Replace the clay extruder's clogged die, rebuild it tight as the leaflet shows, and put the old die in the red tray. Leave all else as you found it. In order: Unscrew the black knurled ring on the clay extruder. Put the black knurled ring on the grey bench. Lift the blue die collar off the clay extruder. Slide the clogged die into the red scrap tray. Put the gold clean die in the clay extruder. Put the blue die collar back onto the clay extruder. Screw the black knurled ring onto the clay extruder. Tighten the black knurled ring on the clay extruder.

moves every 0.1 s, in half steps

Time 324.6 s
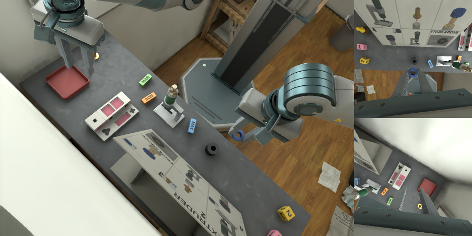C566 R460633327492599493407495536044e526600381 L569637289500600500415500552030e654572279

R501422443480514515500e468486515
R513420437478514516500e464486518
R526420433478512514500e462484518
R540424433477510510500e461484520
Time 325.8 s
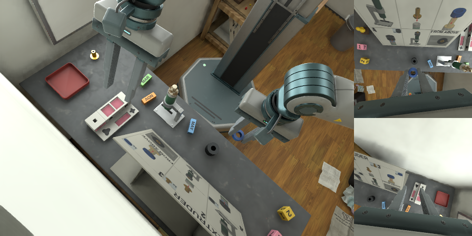C566 R491613302482594472414499551044e508594393 L569637289500600500415500552030e654572279

R620560540515504479500e468488529
R613566553519506479500e472488527
R603568563521506481500e474488526
R590566569522508483500e476490526
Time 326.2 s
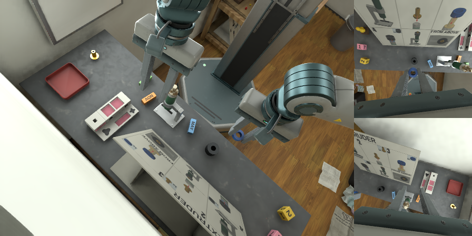C566 R510624310491598482416502555044e503593398 L569637289500600500415500552030e654572279

R578560573522508484500e479492521
R566554571522508486500e483492519
R554546564521508489500e486494514
R542536552517506491500e489494510
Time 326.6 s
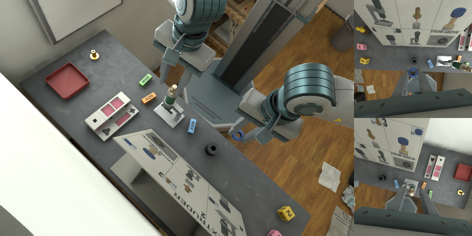C566 R522633321497600494419501559044e500592402 L569637289500600500415500552030e654572279

R530524540513504494500e493496507
R518512526e496496503
R508504515504502497500
hold
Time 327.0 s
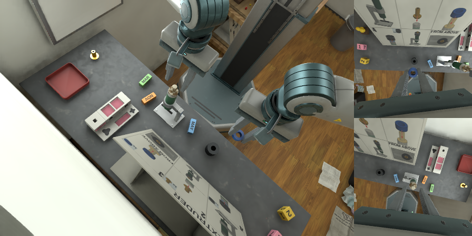C566 R526637326500600500420500560044e499591404 L569637289500600500415500552030e654572279

hold
hold
R502500502500506500500e499494496
R502500502500514500497e495490497
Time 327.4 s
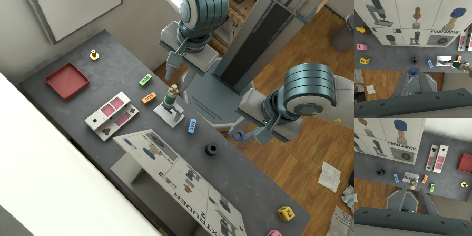C566 R526637326500600500422500562044e499591404 L569637289500600500415500552030e654572279

R500504500500526500500e491484497
R500506500500536500500e490480498
R500510500500542500500e488478498
R500514502500546500497e488478500
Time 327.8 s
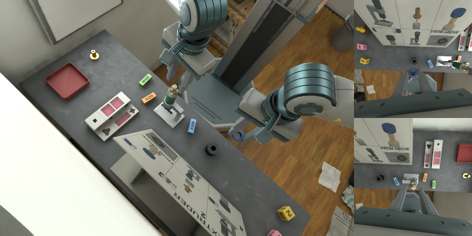C566 R526639326500600500436500577038e497588404 L569637289500600500415500552030e654572279

R500518502500546500500e488480500
R500520502500548500500e490482500
R501520504500546500500e496496501
R501520504500546500497e502506502
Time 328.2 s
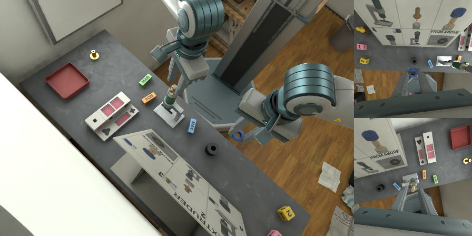C566 R526642326500600500459500591035e495585404 L569637289500600500415500552030e654572279

R502518502498546500500
R502520502498546500500
R502520502500546500500
R502518502500546500497
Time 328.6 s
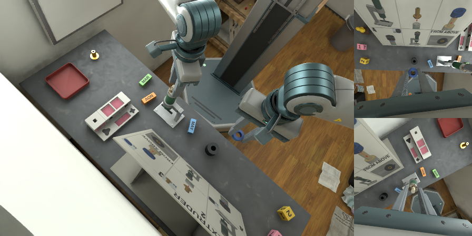C566 R526646326500600500485500599032e496589405 L569637289500600500415500552030e654572279

R500516502500540500500
R501514504500530500500
R501508504500518500500
R500504502
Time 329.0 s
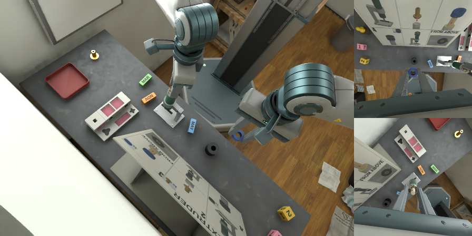C566 R526648326500600500501500600032e498592406 L569637289500600500415500552030e654572279

hold
R502500502498500500497
R502498502500500500497
hold
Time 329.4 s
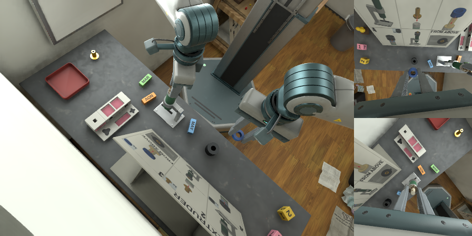C566 R526648326500600500502500600029e498592406 L569637289500600500415500552030e654572279

hold
hold
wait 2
R500498502498500500493
hold
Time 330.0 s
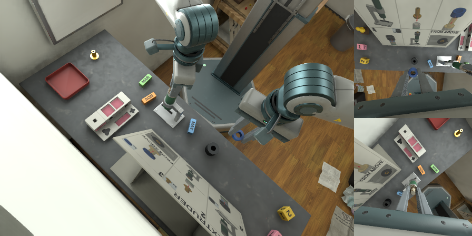C566 R526648326500600500502500600022e498592406 L569637289500600500415500552030e654572279

hold
hold
R502500502500500500492
hold
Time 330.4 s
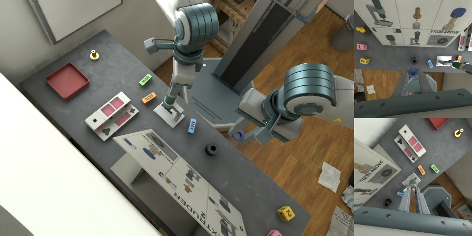C566 R526648326500600500502500600016e498592406 L569637289500600500415500552030e654572279

R502498502500500500494
hold
R500498502500500500494
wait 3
R500496500
R502494500
R502490500
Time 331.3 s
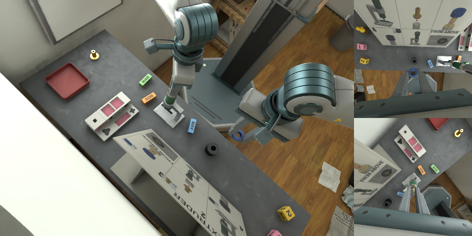C566 R526648326500600500503500600015e498592406 L569637289500600500415500552030e654572279

R502486502
R500484502
R500484502
R500486502
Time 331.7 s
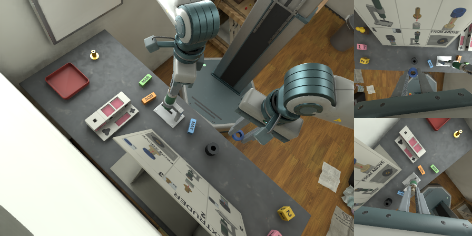C566 R526646326500600500502500600015e498591405 L569637289500600500415500552030e654572279

R502488502
hold
hold
hold
R498498502
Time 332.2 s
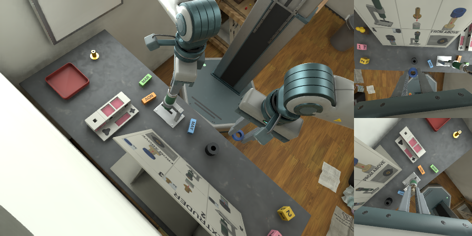C566 R526645326500600500502500600015e498591405 L569637289500600500415500552030e654572279

R494498501
R486498498500504500500
R477498495
R468500491500508500500
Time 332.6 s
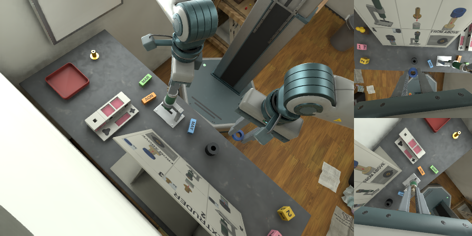C566 R524645325500600500504500600015e497590405 L569637289500600500415500552030e654572279

R460500488500508502500
R449500486500510502500
R443500483500510502500
R432500480498512500500
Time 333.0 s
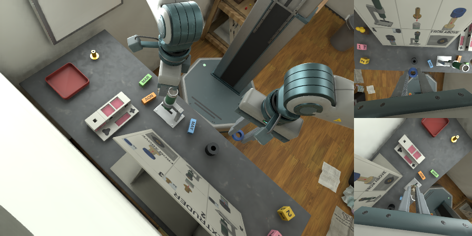C566 R516645323500600501509499600015e497589405 L569637289500600500415500552030e654572279

R424500477498510500500
R413500477498510500500
R407502476498510502500e495472481
R402504481500512502500e495470481
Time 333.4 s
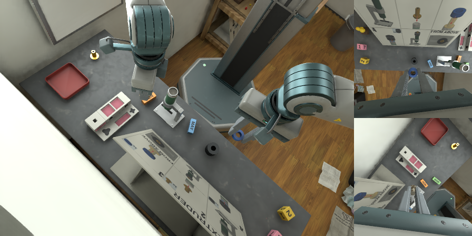C566 R502646318500600500515500599015e496585403 L569637289500600500415500552030e654572279

R399506485500512502500
R398514495498512502500
R400522507498510502500
R403530525498510502500
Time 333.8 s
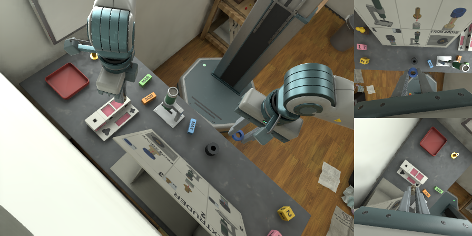C566 R485649317500600501522499598015e495582402 L569637289500600500415500552030e654572279

R405534539498510500500
R410538548500512500500
R415540550500512502500
R417540549500512502500
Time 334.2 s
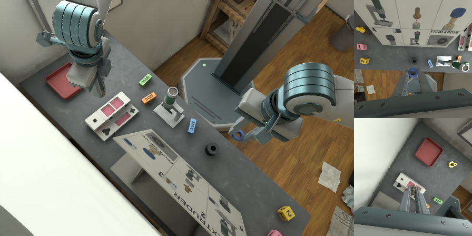C566 R469655323500600500528499596015e493582405 L569637289500600500415500552030e654572279

R417540549498510502500
R419540551498510502500
R421542555500510502500e498496502
R426546560500512502500
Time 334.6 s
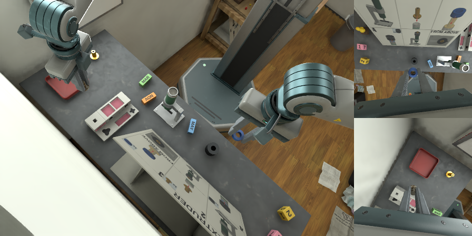C566 R455663331500600500534500594015e492583408 L569637289500600500415500552030e654572279

R431546563500512502500
R441548564500512500500
R451548562500510500500
R460548553500510500500
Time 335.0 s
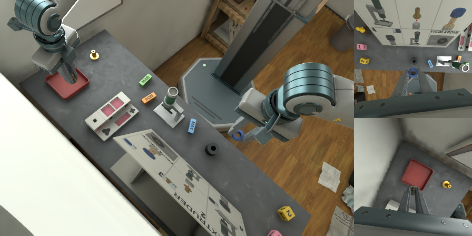C566 R445670340500600500539500592015e491584410 L569637289500600500415500552030e654572279

R470550543500510502500
R480548527500510502500
R491546518500510502500
R497538509500510502500
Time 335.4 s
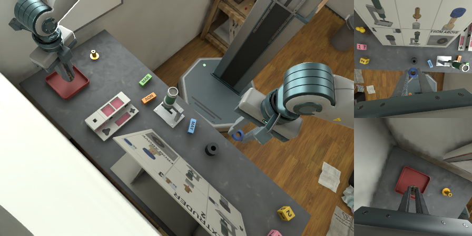C566 R439680347500600500545499589015e493586408 L569637289500600500415500552030e654572279

R503530506
R505520503498506502500
R507512503
hold
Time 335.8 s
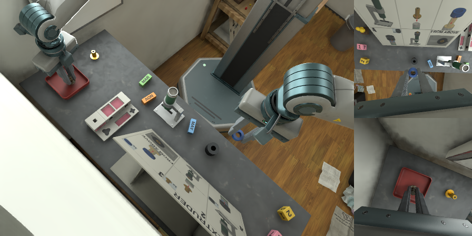C566 R439685347500600500549500587015e496587404 L569637289500600500415500552030e654572279

hold
hold
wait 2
R507496505
R507500505
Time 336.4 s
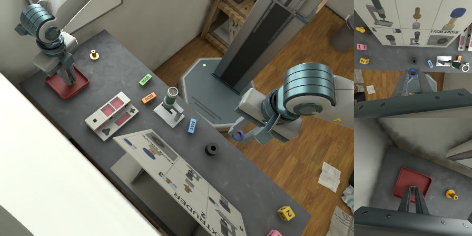C566 R439686347500600500549500587015e496587404 L569637289500600500415500552030e654572279

R507504505
R507504503
hold
hold
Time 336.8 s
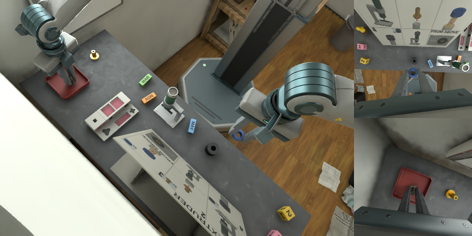C566 R439686347500600500549500587015e497587402 L569637289500600500415500552030e654572279

hold
R507504503500500500500
hold
hold
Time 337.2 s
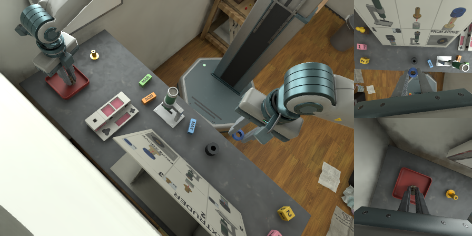C566 R439686347500600500549500587015e498586400 L569637289500600500415500552030e653572279

hold
hold
R507504505500500500517
hold
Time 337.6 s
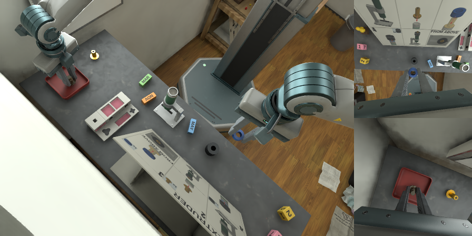C566 R439687347500600500549500587032e498586399 L569637289500600500415500552030e653572279

hold
hold
R509490505
R509482505
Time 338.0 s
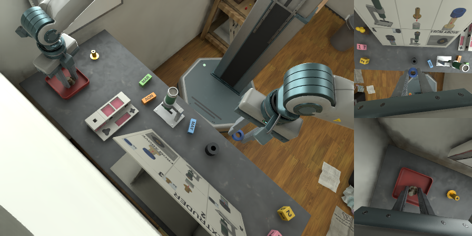C566 R439687347500600501549500587032e498586399 L569637289500600500415500552030e654572279

R509472507
R507466505
R507460505
R507458503
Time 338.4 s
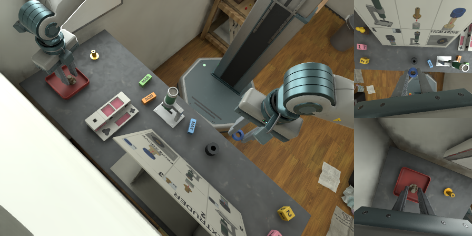C566 R439682347500600501549500587032e495587407 L569637289500600500415500552030e654572279

R507460503
R507466503
R505474503
hold
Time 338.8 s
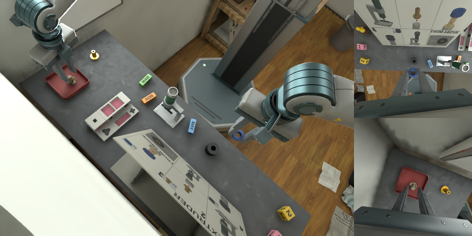C566 R440677348500600500549500587032e492586412 L569637289500600500415500552030e654572279

R504492501
hold
hold
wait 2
R506496501
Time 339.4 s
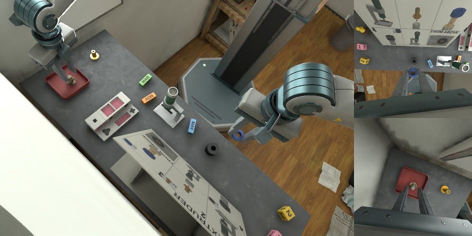C566 R440677348500600500549500587032e492586412 L569637289500600500415500552030e654572279

hold
hold
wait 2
R506496501
R512498498500498500500
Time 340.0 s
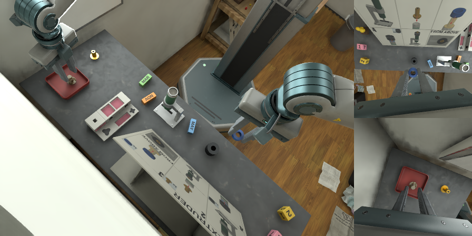C566 R440677347500600500549500587032e492586412 L569637289500600500415500552030e654572279

R521498493498496498500
R530500485498492498500
R539500480497490496500e516516485
R546500473497490496500e522524483
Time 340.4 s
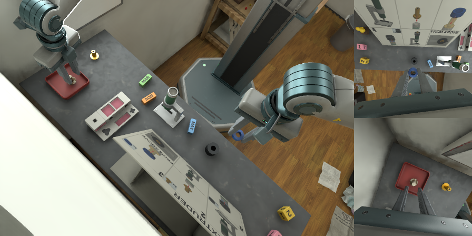C566 R444677345501600499546500589032e492588413 L569637289500600500415500552030e654572279

R552500472497490496500e528532482
R554498469495488497500e530538485
R552494472496488499500e533540489
R549492476494490499500e533546491
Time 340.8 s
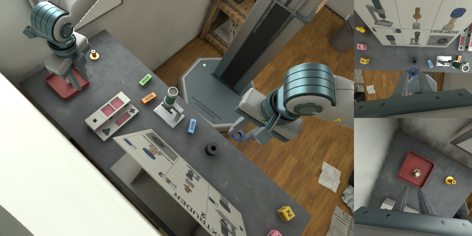C566 R452677340503600497540501592032e496594412 L569637289500600500415500552030e654572279

R544490481494494499500e537548492
R535486493e542548496
R529486502496500501500e542550498
R519484515496504503500e543552504
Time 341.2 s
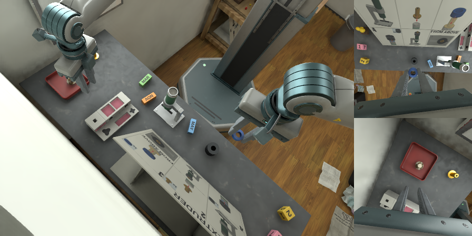C566 R458676337504600495537504593032e502603413 L569637289500600500415500552030e654572279

R509486529497508505500e546554507
R499488547499512504500e546552509 L502498502
R493492560501516504500e546550511
R489496575502520502500e545546513
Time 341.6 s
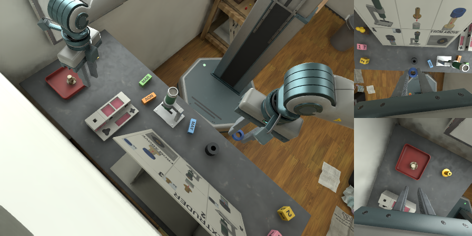C566 R458673344501600492543506590032e510613416 L569637289500600500415500552030e654572279

R487498585504522501500e545544513
R486502593506524501500e543540514
R489506597506524501500e541536514
R493508596508524501500e537532515
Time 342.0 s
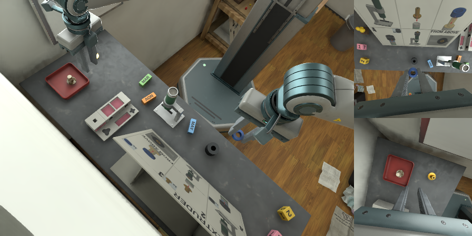C566 R456674358500600494554505584032e518621420 L569637289500600500415500552030e654573279

R496508592508522501500e532526513
R499508583508520501500e526522510
R499506571508518499500e520516509
R501504557506514499500e513512504
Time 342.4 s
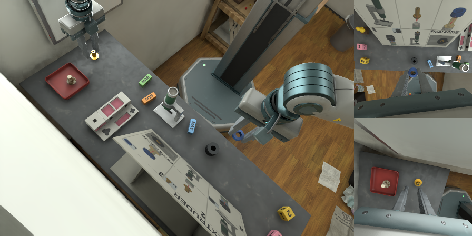C566 R455675371499600497563502577032e523626423 L569637289500600500415500552030e654572279

R502502538506510499500e508506501
R503500522
hold
hold
